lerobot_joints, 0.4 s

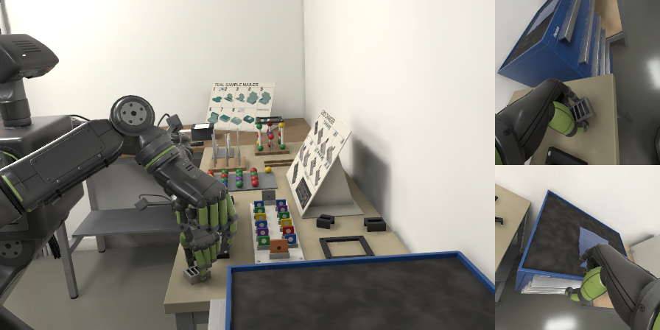R joints 104 72 -81 105 -109 88 -129, 492 -401 241, 1 1 -100, 93 -36 0, 36, tips 15 12 124, 15 81 125, 7 44 74, -10 40 66, -21 39 60. L joints 78 11 -91 96 59 -56 33, 433 -129 19, 0 0 -100, -52 86 1, 28, tips 15 -15 125, 15 -72 126, 6 -44 74, -10 -40 66, -21 -39 60. Torso joints 388. Base. Camera 557 -1056 558, 1 96 -29, 100 -3 -6
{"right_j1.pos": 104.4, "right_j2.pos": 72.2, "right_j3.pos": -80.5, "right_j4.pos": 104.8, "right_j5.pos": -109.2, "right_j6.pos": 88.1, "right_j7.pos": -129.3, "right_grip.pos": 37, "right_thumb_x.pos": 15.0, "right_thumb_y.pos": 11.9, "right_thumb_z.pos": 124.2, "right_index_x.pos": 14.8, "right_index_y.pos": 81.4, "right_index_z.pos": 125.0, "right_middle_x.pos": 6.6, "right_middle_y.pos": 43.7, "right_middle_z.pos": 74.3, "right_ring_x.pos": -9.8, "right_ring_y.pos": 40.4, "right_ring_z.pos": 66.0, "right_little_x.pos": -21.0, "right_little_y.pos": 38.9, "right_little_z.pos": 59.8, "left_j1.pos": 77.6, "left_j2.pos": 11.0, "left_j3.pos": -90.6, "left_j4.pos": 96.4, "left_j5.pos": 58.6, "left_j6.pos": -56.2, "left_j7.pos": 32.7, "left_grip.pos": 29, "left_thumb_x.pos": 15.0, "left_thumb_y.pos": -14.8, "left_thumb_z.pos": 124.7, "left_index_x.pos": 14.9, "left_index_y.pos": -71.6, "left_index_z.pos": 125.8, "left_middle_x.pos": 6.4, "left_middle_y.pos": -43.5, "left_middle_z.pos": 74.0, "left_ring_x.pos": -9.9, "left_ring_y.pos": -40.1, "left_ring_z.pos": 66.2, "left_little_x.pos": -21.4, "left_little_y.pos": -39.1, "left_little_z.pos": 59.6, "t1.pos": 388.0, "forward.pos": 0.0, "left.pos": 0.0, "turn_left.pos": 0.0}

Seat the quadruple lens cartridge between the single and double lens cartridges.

{"right_j1.pos": 104.2, "right_j2.pos": 72.3, "right_j3.pos": -80.6, "right_j4.pos": 105.0, "right_j5.pos": -109.3, "right_j6.pos": 87.9, "right_j7.pos": -129.0, "right_grip.pos": 37, "right_thumb_x.pos": 14.5, "right_thumb_y.pos": 12.2, "right_thumb_z.pos": 124.2, "right_index_x.pos": 14.8, "right_index_y.pos": 81.2, "right_index_z.pos": 124.9, "right_middle_x.pos": 6.7, "right_middle_y.pos": 43.8, "right_middle_z.pos": 73.6, "right_ring_x.pos": -9.9, "right_ring_y.pos": 40.6, "right_ring_z.pos": 65.9, "right_little_x.pos": -20.6, "right_little_y.pos": 38.8, "right_little_z.pos": 59.9, "left_j1.pos": 83.6, "left_j2.pos": 11.3, "left_j3.pos": -86.8, "left_j4.pos": 101.4, "left_j5.pos": 58.6, "left_j6.pos": -65.5, "left_j7.pos": 45.4, "left_grip.pos": 10, "left_thumb_x.pos": 16.7, "left_thumb_y.pos": -38.7, "left_thumb_z.pos": 119.6, "left_index_x.pos": 18.0, "left_index_y.pos": -50.3, "left_index_z.pos": 119.6, "left_middle_x.pos": 6.4, "left_middle_y.pos": -43.6, "left_middle_z.pos": 69.2, "left_ring_x.pos": -9.9, "left_ring_y.pos": -40.0, "left_ring_z.pos": 61.3, "left_little_x.pos": -20.9, "left_little_y.pos": -39.1, "left_little_z.pos": 56.5, "t1.pos": 389.6, "forward.pos": 0.0, "left.pos": 0.0, "turn_left.pos": 0.0}
